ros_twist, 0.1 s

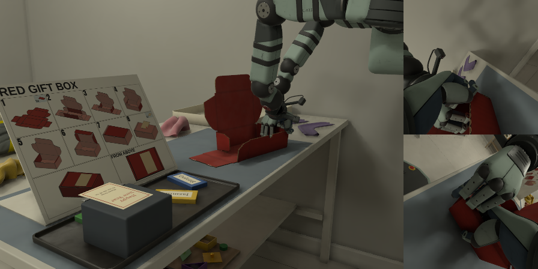R 457 -117 799, -1 -17 -98, 5 98 -17, 9, tips 14 31 103, 20 54 105, 3 52 104, -11 50 102. L 406 -99 826, 10 -29 -95, 2 96 -29, 0, tips 30 -55 85, 18 -35 53, 5 -34 54, -9 -32 49. Base. Camera -48 1101 1123, 54 -81 -23, -83 -56 1

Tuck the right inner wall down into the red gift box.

right_twist: {linear: {x: 0.000, y: 0.000, z: 0.000}, angular: {x: 0.00, y: 0.00, z: 0.00}}
right_gripper: {position: 0.010}
right_thumb: {thumb_x: 0.000, thumb_y: 0.000, thumb_z: 0.000}
right_index: {index_x: 0.000, index_y: 0.000, index_z: 0.000}
right_middle: {middle_x: 0.005, middle_y: 0.007, middle_z: -0.010}
right_ring: {ring_x: 0.000, ring_y: 0.000, ring_z: 0.000}
left_twist: {linear: {x: 0.000, y: 0.000, z: 0.000}, angular: {x: 0.00, y: 0.00, z: 0.00}}
left_gripper: {position: 0.000}
left_thumb: {thumb_x: 0.000, thumb_y: 0.000, thumb_z: 0.000}
left_index: {index_x: 0.000, index_y: 0.000, index_z: 0.000}
left_middle: {middle_x: 0.000, middle_y: 0.000, middle_z: 0.000}
left_ring: {ring_x: 0.000, ring_y: 0.000, ring_z: 0.000}
cmd_vel: {linear: {x: 0.000, y: 0.000}, angular: {z: 0.00}}
